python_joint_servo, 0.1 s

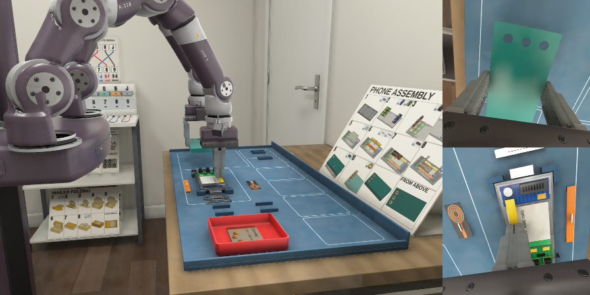R joints -25 31 27 89 0 33 -64, 435 -16 43, 0 0 -100, -100 1 0, 1. L joints 6 16 33 100 0 31 -97, 415 227 77, 0 0 -100, 100 -1 0, 75. Torso joints 660. Base. Camera 274 -927 324, 18 96 -22, 98 -18 -1
right.servo_j([-0.434, 0.536, 0.473, 1.553, -0.001, 0.579, -1.122])
right.gripper.move(0.001)
left.servo_j([0.104, 0.274, 0.579, 1.741, -0.005, 0.548, -1.685])
left.gripper.move(0.075)
torso.move(0.660)
base.move(0.000, 0.000, 0.000)

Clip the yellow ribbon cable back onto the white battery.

right.servo_j([-0.439, 0.537, 0.474, 1.553, -0.001, 0.577, -1.117])
right.gripper.move(0.000)
left.gripper.move(0.065)
